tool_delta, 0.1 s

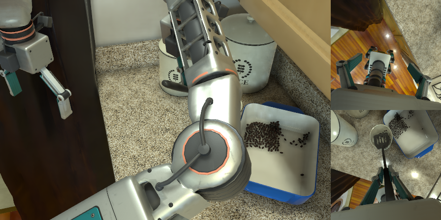R 61 514 650, 11 99 11, 71 0 -70, 18. L -284 533 604, 0 100 0, 86 0 -50, 144. Camera 766, 0 67 74, 100 0 0

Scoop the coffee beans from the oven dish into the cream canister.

R504501497500498500482 L499500500
